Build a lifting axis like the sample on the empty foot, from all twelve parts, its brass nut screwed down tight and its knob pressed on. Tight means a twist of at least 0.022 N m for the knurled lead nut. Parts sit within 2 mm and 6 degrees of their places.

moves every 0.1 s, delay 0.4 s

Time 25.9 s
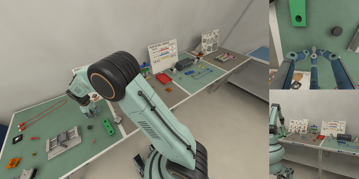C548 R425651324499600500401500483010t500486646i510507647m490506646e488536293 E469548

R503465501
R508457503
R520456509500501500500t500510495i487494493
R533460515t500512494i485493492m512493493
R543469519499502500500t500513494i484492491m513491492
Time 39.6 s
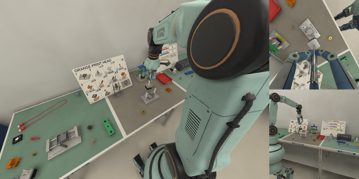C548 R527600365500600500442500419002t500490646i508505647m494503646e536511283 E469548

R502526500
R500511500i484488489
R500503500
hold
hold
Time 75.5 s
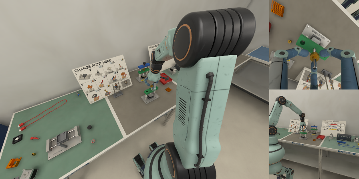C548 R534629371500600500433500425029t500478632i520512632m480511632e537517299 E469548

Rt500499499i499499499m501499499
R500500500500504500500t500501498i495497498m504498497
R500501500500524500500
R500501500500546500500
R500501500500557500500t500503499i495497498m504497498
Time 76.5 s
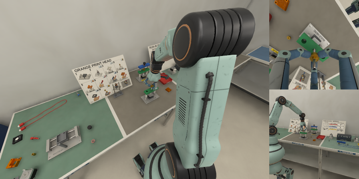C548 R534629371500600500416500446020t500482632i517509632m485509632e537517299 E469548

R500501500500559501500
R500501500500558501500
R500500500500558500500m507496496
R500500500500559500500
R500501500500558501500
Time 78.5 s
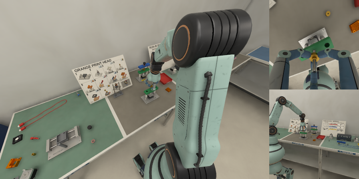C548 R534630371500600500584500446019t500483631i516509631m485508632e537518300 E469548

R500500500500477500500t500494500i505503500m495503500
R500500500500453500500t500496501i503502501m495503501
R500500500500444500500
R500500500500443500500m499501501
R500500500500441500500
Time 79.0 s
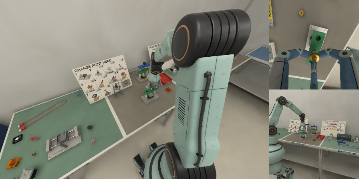C548 R534630372500600500527500404025t500479632i518511631m482510632e537518300 E469548

R500500500500442500500
R500500500500442500500
R500500500500442500500
R500500500500442500500
R500500500500442500500
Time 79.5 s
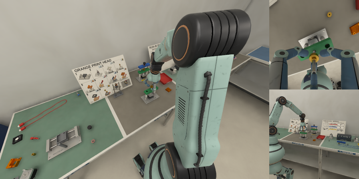C548 R534630371500600500598500481034t500475633i522513632m478513633e537518300 E469548

R500500500500442500500
R500500500500441500500
R500500500500441500500
R500500500500442500500
R500500500500442500500
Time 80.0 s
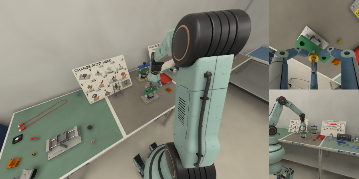C548 R534630371500600500571500571034t500475633i522513632m478512633e537518300 E469548

R500500500500442499500
R500500500501442499500
R500500500500442500500
R500500500500442500500
R500500500500442500500
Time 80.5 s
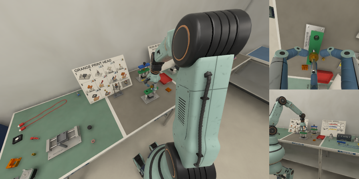C548 R534630371499600500469500595034t500475633i522513632m478512633e537518300 E469548

R500500500500442499500
R500500500500441499500
R500500500500441500500
R500500500500442500500t500505500i496497500m505497500
R500500500500442499500
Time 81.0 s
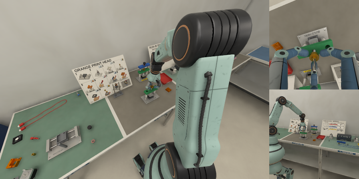C548 R534630371499600500401499517034t500475633i522513632m478512633e537518300 E469548

R500500500500447499500t500505500i496497500m505497500
R500500500500466500500t500503500i496498500m505497499
Rt500503500i496498500m505497500
Rt500503500i500501500m501500500
Rt500500499i498499498m502499498
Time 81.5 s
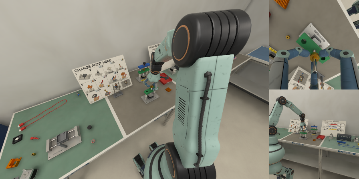C548 R534630371500600500440500420027t500479633i519511633m481511633e537518300 E469548

R500501500500504500500t500502498i494497497m506497496
R500501500500524500500t500503497i492495495m508496494
R500500500500546500500m508497496
R500500500500557500500i493496496m507497496
R500500500500558501500t500504498i492496496m508496496
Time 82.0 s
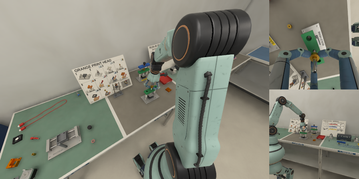C548 R534630371500600500466500406022t500482633i517510633m484509633e537518300 E469548

R500500500500557501500t500505497i491496495m509496495
R500500500500557500500
R500501500500559500500m509496494
R500500500500559500500
R500500500500559500500
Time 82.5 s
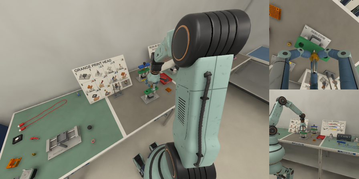C548 R534631371499600500406499467020t500482632i516509632m485508632e537518300 E469548

R500500500500557501500
R500500500500558501500
R500501500500559500500
R500501500500558500500
R500500500500558501500
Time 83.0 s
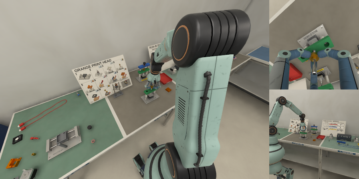C548 R534631371500600500420500560019t500482632i516509632m485508632e536518300 E469548

R500500500500558501500
R500501500500559500500
R500501500500559500500
R500500500500558501500
R500500500500558501500
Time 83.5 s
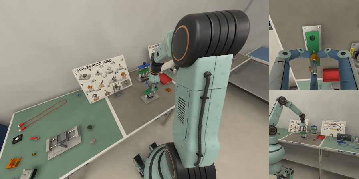C548 R534632371500600500517500599019t500482632i516509632m485508632e537518300 E469548

R500501500500557500500
R500501500500558500500
R500500500500559500500
R500500501500559500500
R500501501500558500500t500503498i494496496m506497496
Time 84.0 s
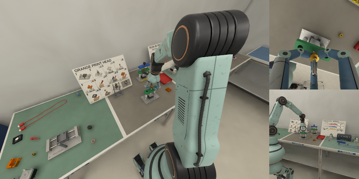C548 R534632371499600500598501520019t500482632i516509632m485508632e537518300 E469548

R500501500500558500500t500501499i498499499m502499499
R500501500500554500500t500499500i501501500m499500500
R500500500500533500500t500497500i503502500m498502500
R500500500500508500500t500495500i504502500m496502500
R500500500500478500500t500494500i505503500m494504500
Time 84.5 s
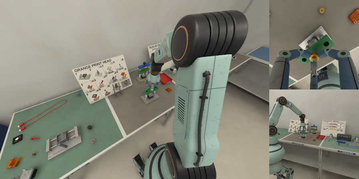C548 R534632371500600500570500429019t500482632i516509632m485508632e537518301 E469548

R500500500500454500500m495504500
R500500500500443500500i502501500m497502500
R500500500500442500500t500500501m500501500
R500500500500441500500
R500500500500442500500
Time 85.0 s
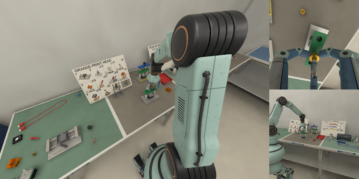C548 R534632371500600500549500413031t500476632i521512632m479511632e537518301 E469548

R500500500500442500500
R500500500500442500500
R500500500500441500500
R500500500500442500500
R500500500500443500500
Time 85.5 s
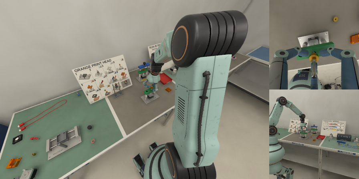C548 R534632371500600500600500492034t500475633i522512632m478513632e537518301 E469548

R500500500500442499500
R500500500500441499500
R500500500500442500500
R500500500500442500500
R500500500500441500500
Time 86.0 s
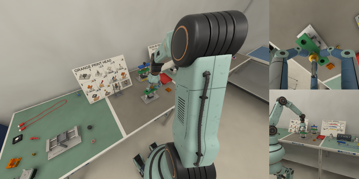C548 R534632371500600500543500590034t500475633i522512632m478513632e536518301 E469548

R500500500500442500500
R500500500500443499500
R500500500500441499500
R500500500500442500500
R500500500500442500500
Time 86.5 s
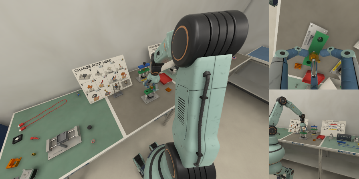C548 R534632371500600500440500580034t500475633i522512632m478513632e537518301 E469548

R500500500500442499500
R500500500500442499500
R500500500500442500500t500505500i496498500m504497500
R500500500500442500500
R500500500500445500500t500505500i496498500m504497500
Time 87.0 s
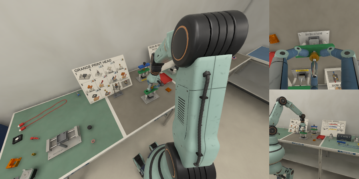C548 R534632371500600500400499494034t500475633i522512632m478513632e537518301 E469548

R500500500500466500500t500503500i496498500m504498500
R500500500500487500500t500503500i496498500m504498500
Rt500503500i498499500m502499500
Rt500499499
R500500500500505500500t500502498i496497497m505498497
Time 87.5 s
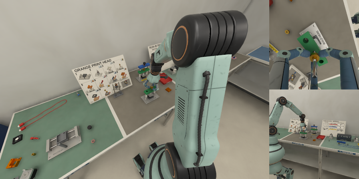C548 R534632371500600500457499410025t500480633i519511632m482510632e536518301 E469548

R500501500500525500500t500504496i492495495m508496495
R500501500500546500500t500506496i490495494m509495494
R500500500500556500500
R500500501500558500500
R500500501500559500500i492496495
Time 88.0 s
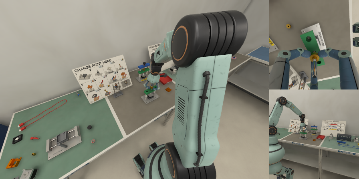C548 R534632371500600500465499406022t500481633i517510633m484509633e537518301 E469548

R500500500500559500500
R500500500500558500500
R500500500500559501500
R500500500500558501500
R500500500500558500500
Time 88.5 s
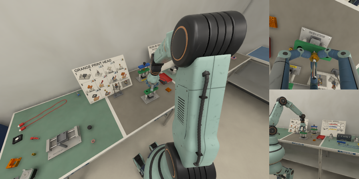C548 R534633371500600500403500478020t500482632i516509632m484508632e536519301 E469548

R500501500500558500500
R500501500500558500500
R500500500500558500500
R500500500500559501500
R500501500500558501500
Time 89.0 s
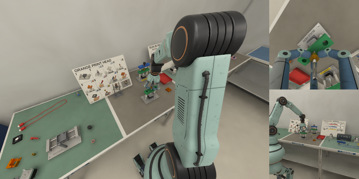C548 R534633371500600500435500576020t500482632i516509632m484508632e536519301 E469548

R500501500500558500500
R500500500500558500500
R500500500500559500500
R500501500500559500500
R500501500500558500500
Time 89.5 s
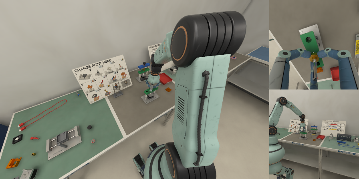C548 R534634371500600500539500592020t500483631i516509632m484508632e537519301 E469548

R500500500500559501500
R500500501501559501500
R500501500500558500500
R500501500500558500500t500503499i493496496m507498496
R500501500500559500500t500501500i498499499m502499499
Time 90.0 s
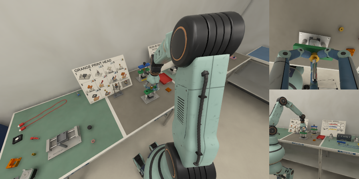C548 R534634371500600499600500497020t500483631i516509632m484508632e537519302 E469548

R500500500500554500500t500499500i501500500m499500500
R500500500500533500500t500497499i503502500m497501500
R500500500500508500500t500495500i504502500m496502500
R500500500500478500500t500494500i505503500m495504500
R500500500500454500500t500496501i503502500
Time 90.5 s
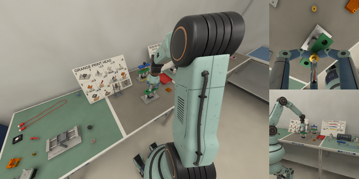C548 R534634371500600500543500410021t500482632i516509632m484508632e536519302 E469548

R500500500500444500500m498502500
R500500500500442499500
R500500500500441499500
R500499500500442500500
R500497500500441500500
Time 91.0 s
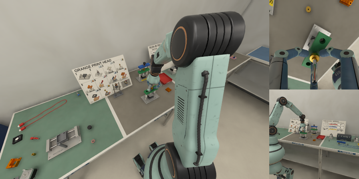C548 R534634371500600500565500424033t500476632i522512632m478512632e536519301 E469548

R500496500500442500500
R500495500500442500500
R500495500500442500500
R500497500500441499500
R500498500500442499500
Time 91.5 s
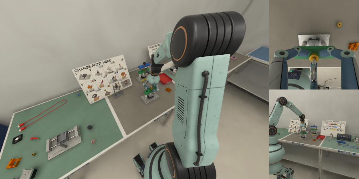C548 R534634371500600500599500512034t500475633i522512632m478512632e536519301 E469548

R500499500500442500500
R500500500500441500500
R500500500500441499500
R500500500500442499500
R500500500500442500500
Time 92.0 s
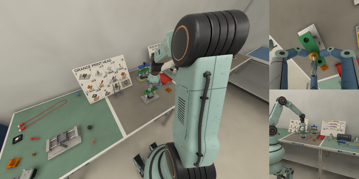C548 R534632371500600500535500594034t500475633i522512632m478512632e536518300 E469548

R500500500500442500500t500503500i497498500m503498500
R500500500500442499500t500503499i497499499m503499499
R500500500500442499500t500503500i497499500m503499500
R500500500500442499500t500502499i498499499m502499499
R500500500500441500500t500499501i501500501m499500501
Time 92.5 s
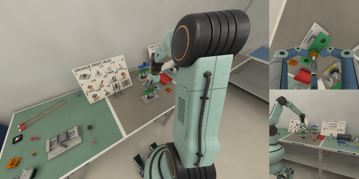C548 R534632371500600500432500573034t500475633i522512632m478512632e537518300 E469548

R500500500500442500500t500501499i497498499m503498499
R500500500500442499500t500503501i497498501m503498501
R500500500500441499500t500504501m504498501
R500500500500446500500t500504501i497498501m503498501
R500500500500467500500t500504500i496498500m504498500
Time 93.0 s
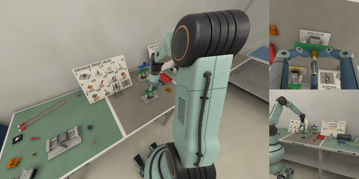C548 R534632371500600500403500474027t500479632i519511632m481511632e537518300 E469548

R500500500500488500500t500504500i500499500m505498500
Rt500500499i499499499m501499499
Rt500502497i495497496m504497496
R500501500500505500500t500505496i491495494m507495494
R500500501500525500500t500505497i492496495m507496495
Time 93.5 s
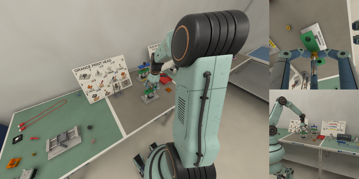C548 R534632371500600500466500406019t500483633i515509633m485509633e537518300 E469548

R500500501500546500500
R500501500500556500500
R500501500500558500500i491496495m508495495
R500501500500558500500t500506496i490495494m509494494
R500501500500558501500i489495494
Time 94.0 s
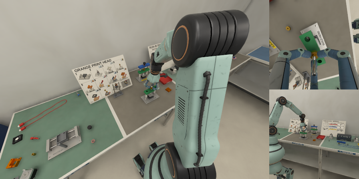C548 R534632371500600500452500412019t500483633i516509633m485509633e537518300 E469548

R500501500500558501500
R500501500500559500500t500507496
R500501501500558500500
R500501501500558500500
R500501500500559501500
